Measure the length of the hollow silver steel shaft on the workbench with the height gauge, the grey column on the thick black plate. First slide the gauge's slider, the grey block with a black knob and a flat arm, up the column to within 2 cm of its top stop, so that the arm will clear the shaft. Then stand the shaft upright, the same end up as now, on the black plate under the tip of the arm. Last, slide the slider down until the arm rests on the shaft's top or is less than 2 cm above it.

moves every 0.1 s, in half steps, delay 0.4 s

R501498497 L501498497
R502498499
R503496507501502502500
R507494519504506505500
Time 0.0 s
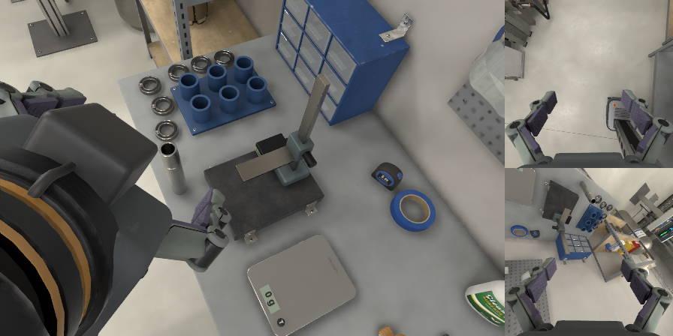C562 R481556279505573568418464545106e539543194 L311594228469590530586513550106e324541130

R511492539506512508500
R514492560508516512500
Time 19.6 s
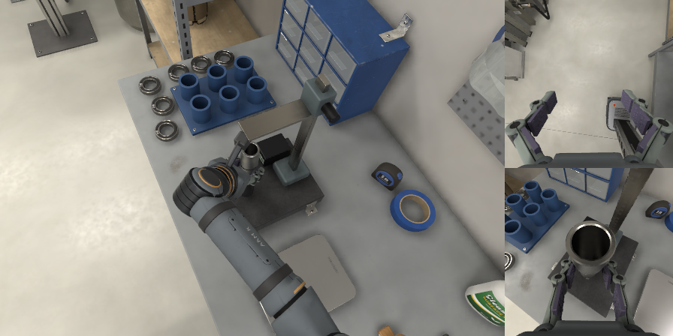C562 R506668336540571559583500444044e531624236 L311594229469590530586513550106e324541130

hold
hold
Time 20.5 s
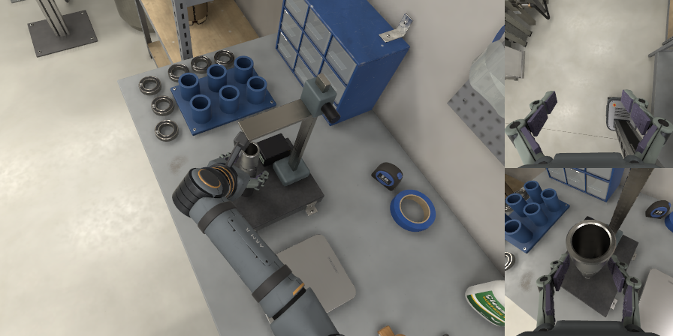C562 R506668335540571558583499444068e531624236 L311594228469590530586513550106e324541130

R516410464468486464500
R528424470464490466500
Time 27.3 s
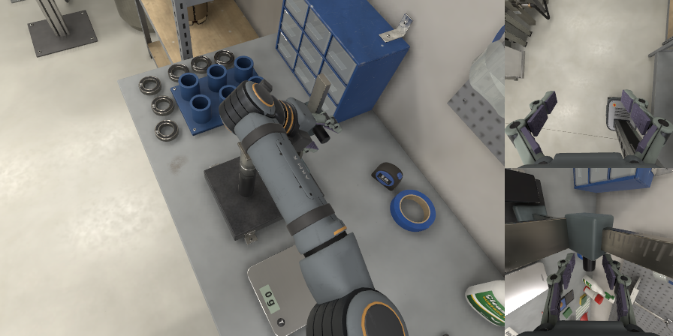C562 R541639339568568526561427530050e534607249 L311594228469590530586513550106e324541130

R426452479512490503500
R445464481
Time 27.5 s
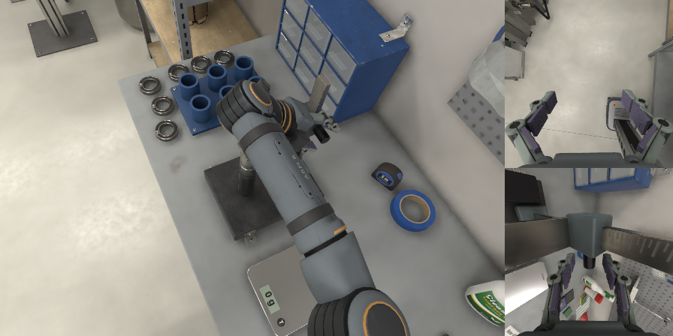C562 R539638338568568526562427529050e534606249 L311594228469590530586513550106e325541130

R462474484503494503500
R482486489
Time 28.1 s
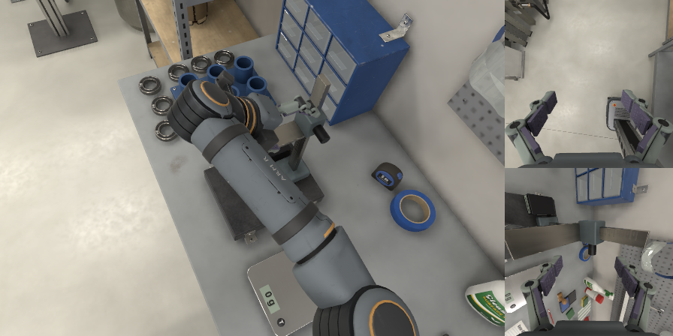C562 R523626334566566536561425527090e535603250 L311594228469590530586513550106e325541130

hold
hold
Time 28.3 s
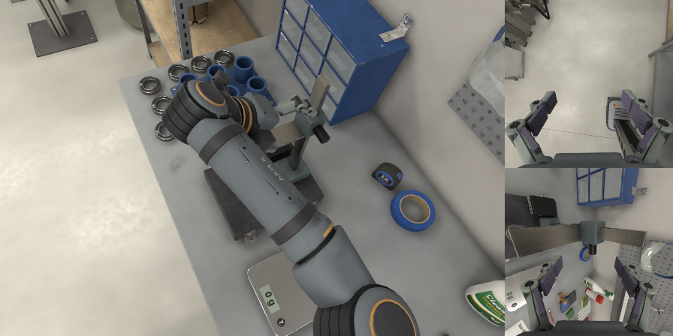C562 R522626333565566537561425527090e535603250 L311594228469590530586513550106e325541130

hold
hold
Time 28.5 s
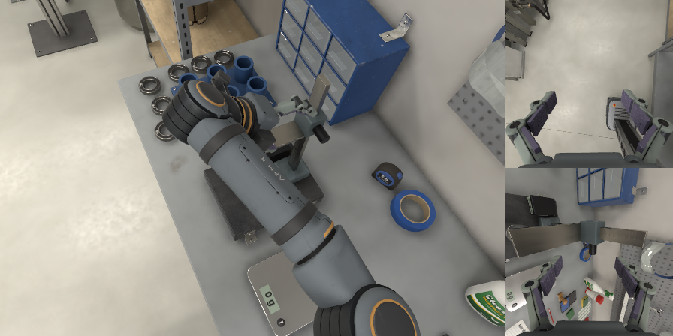C562 R523626333565566537561425527090e535603250 L311594228469590530586513550106e325541130

hold
hold
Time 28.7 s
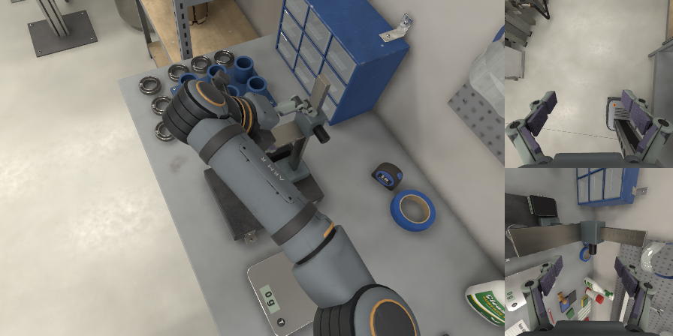C562 R522626333565566537561425527090e535603250 L311594228469590530586513550106e325541130

hold
hold
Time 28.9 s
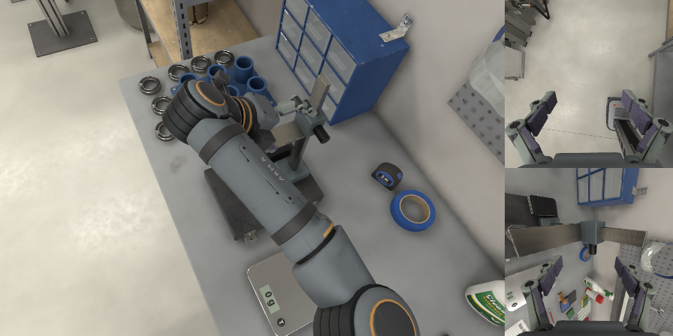C562 R522626333565566537561425527090e535603250 L311594228469590530586513550106e325541130

done
